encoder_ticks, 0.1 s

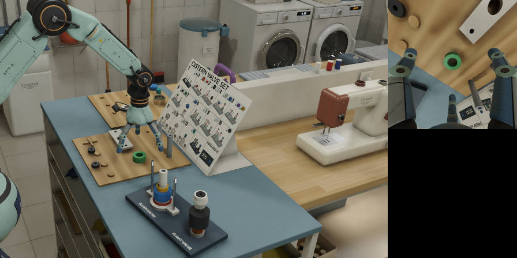R joints -5 29 100 -1 44 -10, 500 42 79, 0 0 -100, 96 27 0, 142, tips 0 -81 147, 70 40 147, -70 40 147. Torso joints 300. Base. Camera 50 -1270 902, 39 78 -48, 91 -41 6
1993,2383,3187,2038,2551,1933,142,0,-81,147,70,40,147,-70,40,147,300,0,0,2048

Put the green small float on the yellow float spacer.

1993,2383,3187,2038,2551,1933,142,0,-79,147,68,39,147,-68,39,147,300,0,0,2048
